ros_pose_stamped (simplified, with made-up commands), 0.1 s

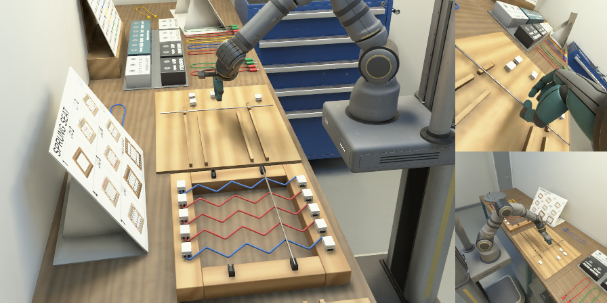R 484 -152 64, 8 -5 -100, 1 -100 5, 2, tips 15 29 91, 15 50 92, 6 37 62. Base. Camera 621 1302 743, -10 -86 -51, -99 12 -2
pose: {position: {x: 0.4842, y: -0.1522, z: 0.0642}, orientation: {x: 0.999, y: 0.007, z: 0.038, w: 0.025}}
gripper: {position: 0.0020}
thumb: {thumb_x: 0.0148, thumb_y: 0.0289, thumb_z: 0.0907}
index: {index_x: 0.0154, index_y: 0.0502, index_z: 0.0918}
middle: {middle_x: 0.0055, middle_y: 0.0368, middle_z: 0.0625}
base: {forward: 0.0000, left: 0.0000, turn_left: 0.000}

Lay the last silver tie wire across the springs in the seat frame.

pose: {position: {x: 0.4866, y: -0.1734, z: 0.0512}, orientation: {x: 0.999, y: 0.003, z: 0.040, w: 0.028}}
gripper: {position: 0.0021}
thumb: {thumb_x: 0.0147, thumb_y: 0.0291, thumb_z: 0.0902}
middle: {middle_x: 0.0055, middle_y: 0.0369, middle_z: 0.0627}
